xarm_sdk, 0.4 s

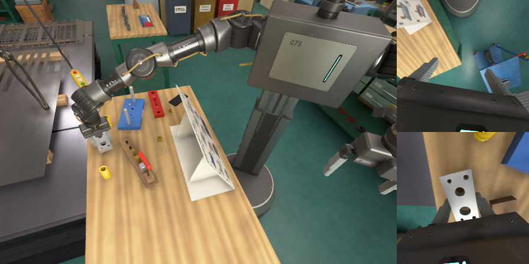R 449 -739 879, 0 0 -100, -82 58 0, 56. L 511 131 1247, 0 0 -100, 0 100 0, 110. Base. Camera 846 -158 1635, -63 -18 -76, -35 94 6
right.set_servo_cartesian([448.7, -739.0, 879.0, 179.9, -0.1, -125.3])
right.set_gripper_position(431)
left.set_servo_cartesian([511.4, 130.9, 1247.0, 179.9, -0.1, 180.0])
left.set_gripper_position(850)
base.move(0.0, 0.0, 0.0)

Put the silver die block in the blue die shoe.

right.set_servo_cartesian([446.4, -733.4, 920.4, 179.9, -0.2, -123.0])
right.set_gripper_position(354)
left.set_servo_cartesian([510.6, 132.3, 1247.2, 180.0, 0.0, 180.0])
